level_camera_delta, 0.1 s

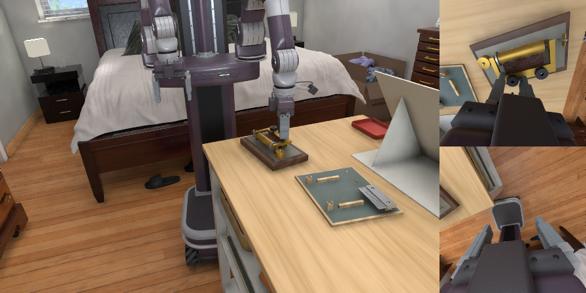R -180 321 1027, 0 100 0, -100 0 -4, 94. L 172 424 909, 0 100 0, 7 0 100, 32. Base. Camera 505, -3 45 89, 100 7 0

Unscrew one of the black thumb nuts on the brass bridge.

R500500500 L500501500500558500500 B500500500
